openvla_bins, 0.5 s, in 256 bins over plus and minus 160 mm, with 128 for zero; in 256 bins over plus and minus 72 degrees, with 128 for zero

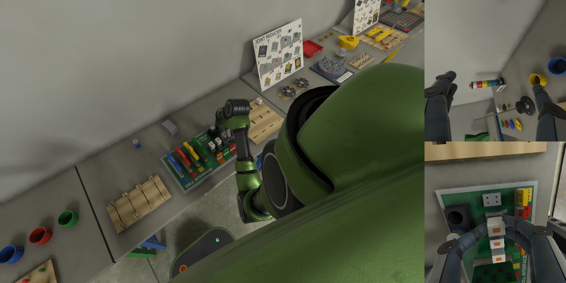R 59 -34 892, 4 59 81, 61 62 -49, 21, tips 0 -18 144, 12 20 146, -12 20 146. L -705 309 444, -89 -2 45, 35 59 73, 126, tips 0 75 145, 12 -74 147, -12 -74 147. Base. Head -37 57. Camera 807, 0 -54 -84

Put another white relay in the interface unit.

128 131 136 128 129 129 12 128 128 128 128 128 128 128 128 128 128 128 128 128 128 128 255 128 128 128 128 128 128 128 128 128 128 128 128 128 128
